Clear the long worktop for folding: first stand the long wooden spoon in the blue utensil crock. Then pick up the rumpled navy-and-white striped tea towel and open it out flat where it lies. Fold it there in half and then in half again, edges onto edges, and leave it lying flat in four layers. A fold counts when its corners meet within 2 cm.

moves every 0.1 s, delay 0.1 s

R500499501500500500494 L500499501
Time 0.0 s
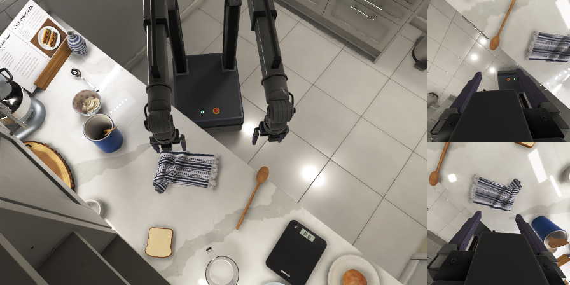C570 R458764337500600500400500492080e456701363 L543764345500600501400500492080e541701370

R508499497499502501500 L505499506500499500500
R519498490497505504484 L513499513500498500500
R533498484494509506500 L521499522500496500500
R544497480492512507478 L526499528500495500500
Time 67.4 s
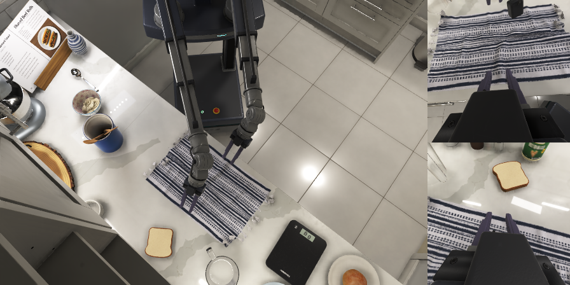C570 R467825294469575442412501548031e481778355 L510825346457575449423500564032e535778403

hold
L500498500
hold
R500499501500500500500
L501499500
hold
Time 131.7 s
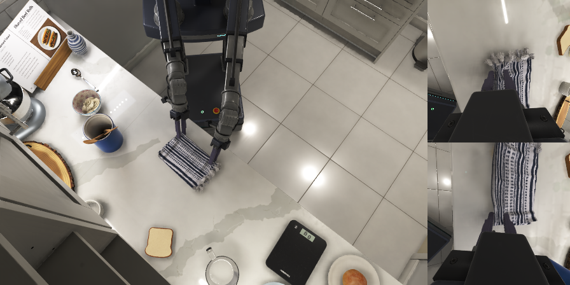C570 R460830378502583444435458436013e454778439 L495830347472583451444445438013e516778404

R507486504493495485500 L509486509492500505500
R505486501494495485518 L508487507492500504500
R504486500496495485500 L508486505492500503500
R504486499497495484504 L507486505491499503500
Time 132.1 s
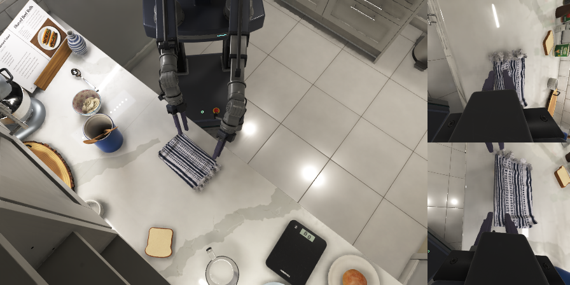C570 R463825379523574437432467435028e445778444 L499825351467574442448434445026e521778413

R504486499499494484500 L507486505492499503500
R503486499500494484500 L506486504492499503500
R503486498501494484500 L506486503492499502500
R503486498503493484500 L505486503492499501500
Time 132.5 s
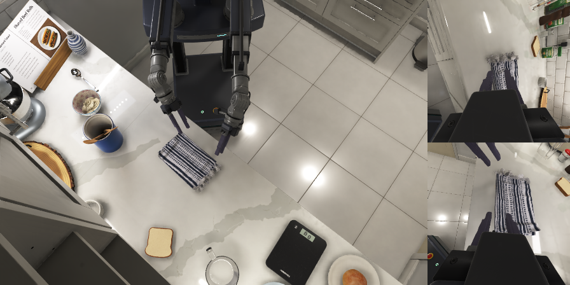C570 R464820379543567439431480430032e438778442 L501820352465566434452427452027e524778419

R502486497504493485500 L505486503492499501500
R501487497504494487505 L505488503493499501500
R501489498503495490500 L504490502495499501500
R501493499502497494500 L503493501497500501500
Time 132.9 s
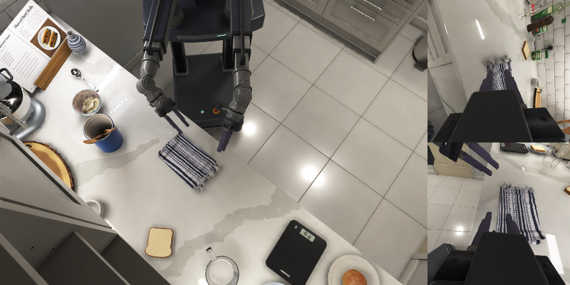C570 R465814378563557448436500423033e428778435 L503814354465557426453421460027e526778425

R500497500502498497497
hold
R500499500500500500500
R500499500500500500507
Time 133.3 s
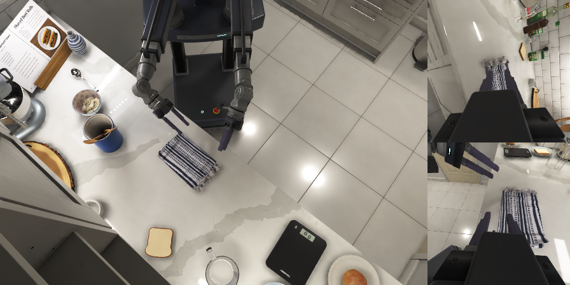C570 R465813377567556451438505422037e427778433 L504813354465556425454420462027e526778426

hold
hold
hold
hold
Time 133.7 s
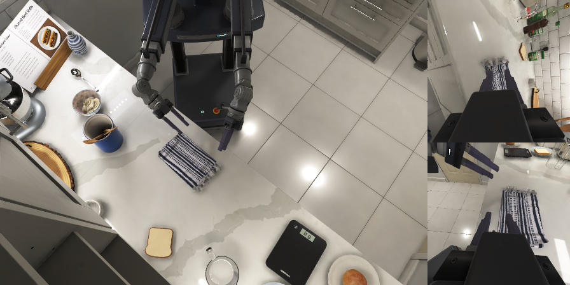C570 R465813377567556451438505422034e427778433 L504813354465556425454420462027e526778426

hold
hold
hold
L500499500
R500499500
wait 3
R500494500e500495501 L500494500e499495500
R500487500e500488501 L500487500e499488500
R500483500e500484501 L500483500e499484500
R500485501e501486501 L500485501e499486501
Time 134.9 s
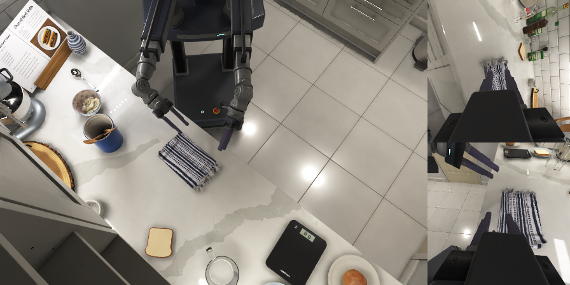C570 R464811377567556451438505422034e427776433 L504811353465556425454420462027e526776426

hold
hold
hold
L490501493500498497494
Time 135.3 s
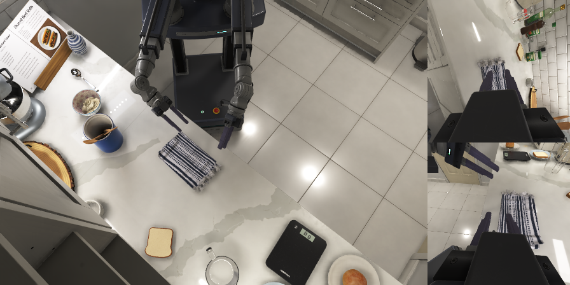C570 R464807377567556451438505422034e427772433 L504807354465556425454420462027e526772426

L479504485500497494485
L468508478502497492500
L462511473504496490483
L460514472505495488500
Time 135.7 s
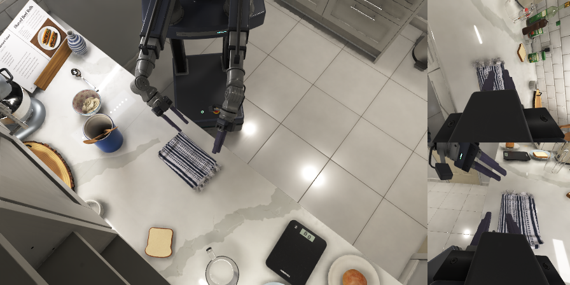C570 R464807377567556451438505422034e427772433 L496809348472559425449424459016e516772420

L461516473507495487500
L463518474509495487500
L465519475511496488494
L469520477513496489500
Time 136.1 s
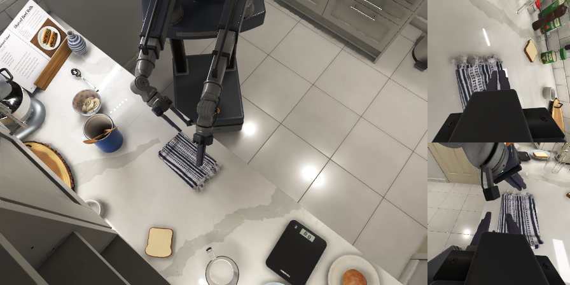C570 R464807377567556451438505422034e427772433 L479817336489570430440439448006e492772404

L474519480514497490500
L480515485513498493500
L487511490510499496500
L494505496
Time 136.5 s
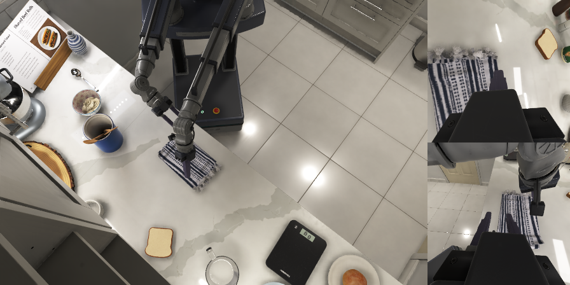C570 R464807377567556451438505422034e427772433 L467824327503583444435459436000e474772386

hold
L501499501500500500500
hold
L500500500501500500500
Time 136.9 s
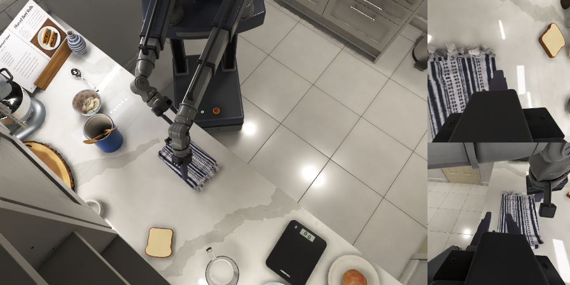C570 R464807377567556451438505422034e427772433 L466826326504586448435463434000e472772382

L501504500505500500500
L502509499509500501500
L503513497514500502500
L504514497518500502500
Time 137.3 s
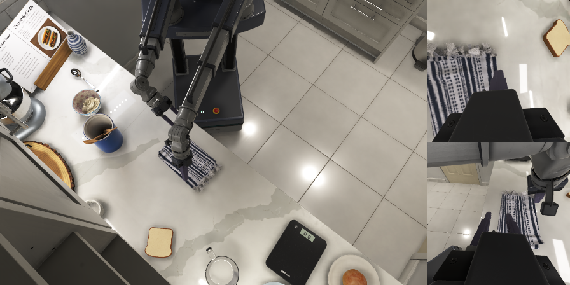C570 R464807377567556451438505422034e427772433 L466829326504590457435469430000e472772374

L507513495519500501500
L511509493517500501500
L515504490510500501500
L519500488504500501500
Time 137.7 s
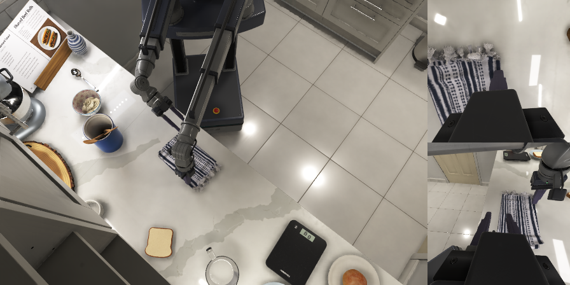C570 R464807377567556451438505422034e427772433 L469834323502598480436486425000e476772358

L521499487
L522499487
L522499487
L522499488
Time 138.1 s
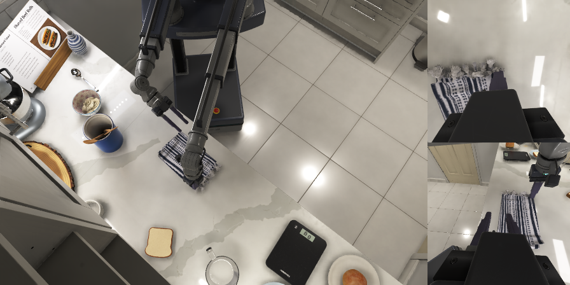C570 R464807377567556451438505422034e427772433 L477834318501598482436487425000e482772353

L522497490497500500500
L521495492492500500500
L517491495487500500500
L513487496483500501500
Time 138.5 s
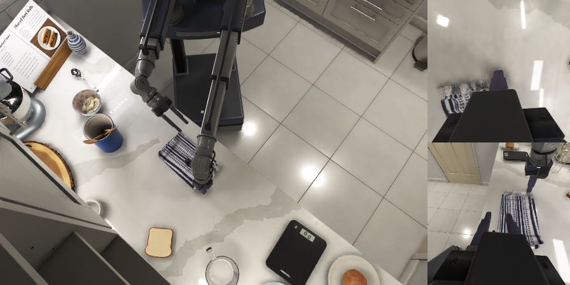C570 R464807377567556451438505422034e427772433 L486833313501597477436483425000e490772352

L510483498481500502500
L508481499481500502500
L506483500485500502500
L504486500489501502500
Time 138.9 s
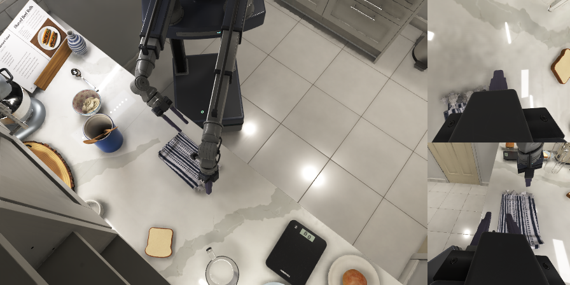C570 R464807377567556451438505422034e427772433 L491828312499588453436463432000e496772366

L503491499494501502500
L501496500498500501500
hold
hold
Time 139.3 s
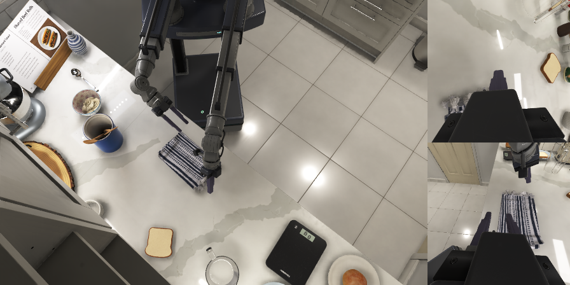C570 R464807377567556451438505422034e427772433 L492824311497583444437455437000e498772371

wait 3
L501499500
R500501500 L501501500
R500503500 L500502501
L500501501
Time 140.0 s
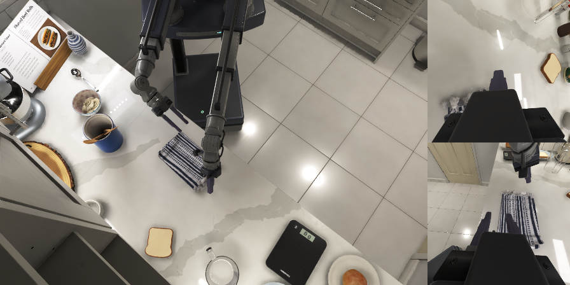C570 R464808377567556451438505422034e427773433 L492825311497583444437455437000e498773371

hold
hold
R501499501 L491499502500499496500
L481500504500498492500
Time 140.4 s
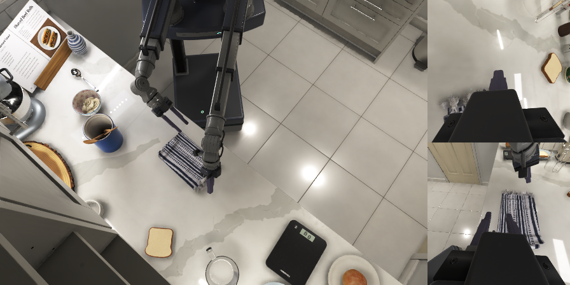C570 R464808377567556451438505422034e427773433 L492825311497583444437455437000e498773371

L472501507502496488500
L469502510505495486500
L469504513508495486500
L472505515511496488500
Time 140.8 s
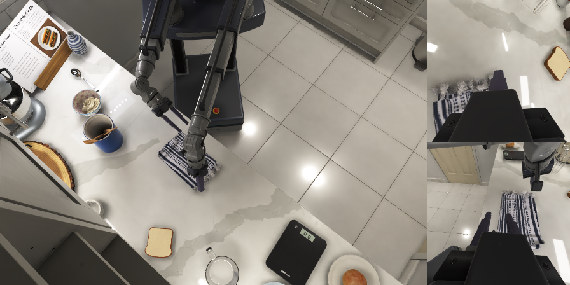C570 R464808377567556451438505422034e427773433 L480826315515584449434470431000e475773371

L477507515513496491500
L483509513515497495500
L493512507516498500500
L501512501515499505500
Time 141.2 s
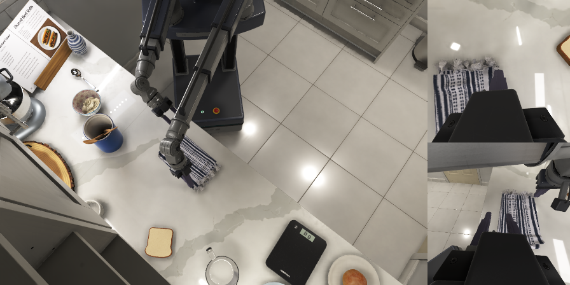C570 R464808377567556451438505422034e427773433 L471829320527589464435490425000e463773366

L507509497512499507500
L509506495509500506500
L510503493506500504500
L511502492504500503500
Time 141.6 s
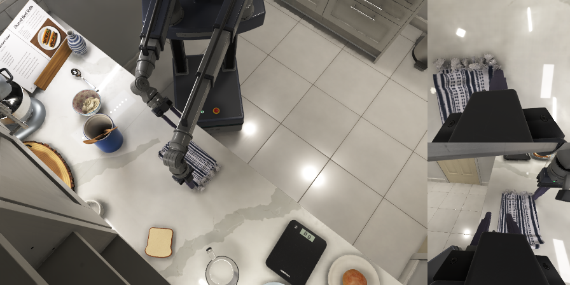C570 R464808377567556451438505422034e427773433 L473834319520596482436499423000e468773355

L510501492503500503500
L510501493503500504500
L509501495504500505500
L506501497503500504500
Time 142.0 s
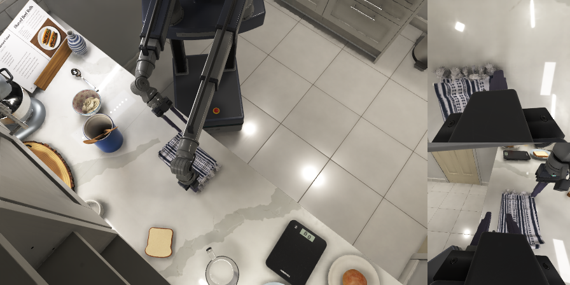C570 R464808377567556451438505422034e427773433 L477835315515598487436500423000e474773348

L503500498
hold
L501499501500500500500
L501499501
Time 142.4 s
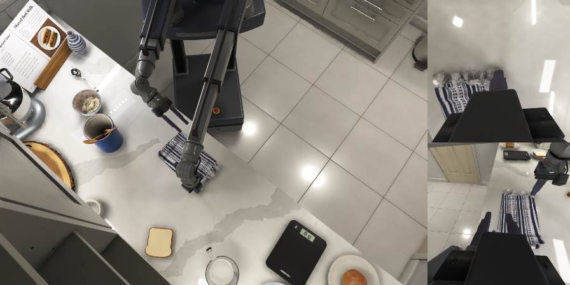C570 R464808377567556451438505422034e427773433 L478835314512599490436500423000e477773345

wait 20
L501499500
L505498497497500499500
L509496495493500498500
L512494495488501497500
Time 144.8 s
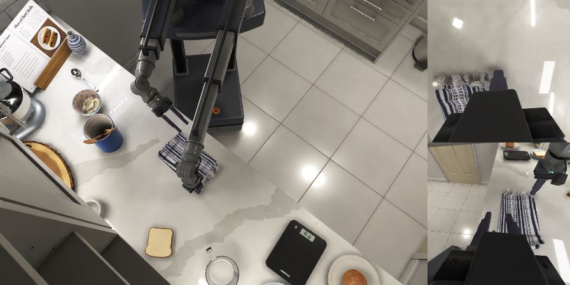C570 R464808377567556451438505422034e427773433 L480835313513598487436498423000e478773346

L512491495485501497500
L511489496484501497500
L510487497484501498500
L509485498484501499500
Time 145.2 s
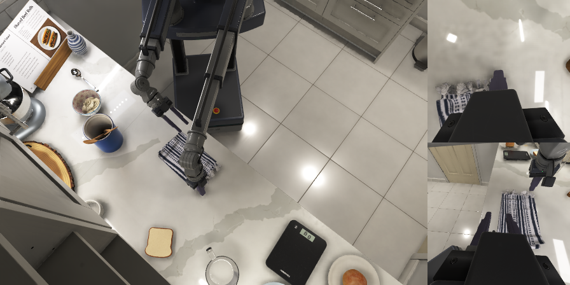C570 R464808377567556451438505422034e427773433 L485832311517593467435485426000e480773355

L509484498484501500500
L507486498487501501500
L505489499491501502500
L503494500495501501500
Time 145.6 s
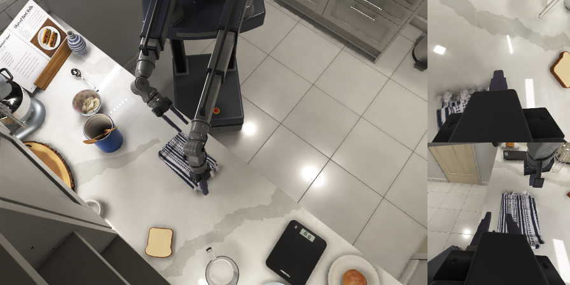C570 R464808377567556451438505422034e427773433 L488826310515584448434470431000e484773366

hold
L500498500
hold
hold
hold
L501499501
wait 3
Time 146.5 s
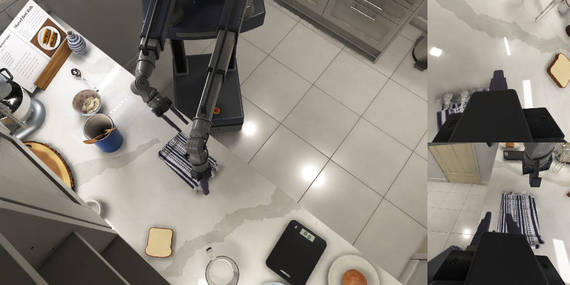C570 R464808377567556451438505422034e427773433 L488825310515583446433468433000e485773368

hold
R500502501e500503501 L501502500e500503500
R500503501e500505501 L501503500e500505500
L500502501e500503501
R501500500 L500499501
hold
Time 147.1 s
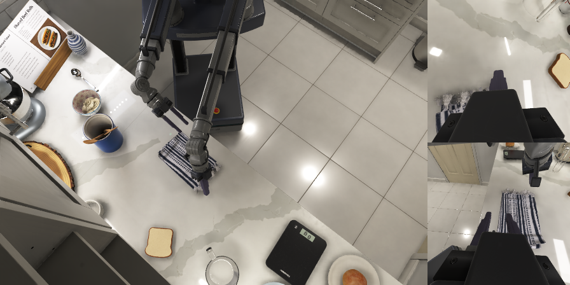C570 R464810377567556451438505422034e427774433 L488827310515583446433468433000e485774368

hold
L500499501500500500514
L496499504501499497507
L492499507502498494511
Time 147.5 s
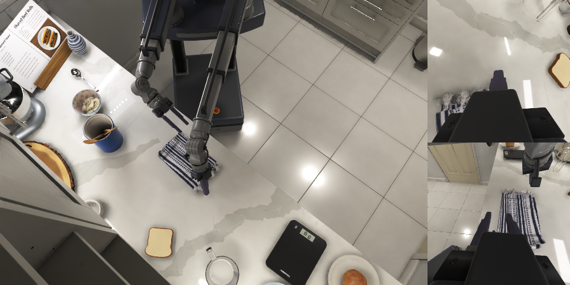C570 R465810377567556451438505422034e427774433 L488826311516583447433469432000e484774369

R500499501 L488500510504497492500
L487502512507496490509
L486503512509496490500
L488504511510497492500
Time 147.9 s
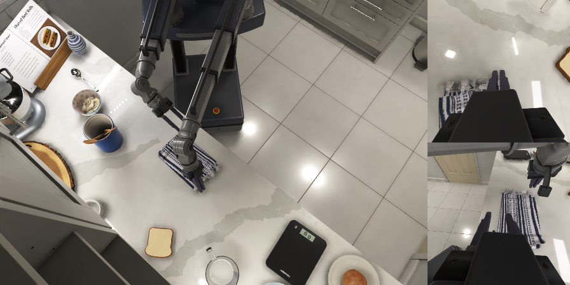C570 R464810377567556451438505422034e427774433 L483827315528584454433483427009e475774368

L490506509511497495500
L493507507512497498500
L495509505513498502500
L498510503512499505500
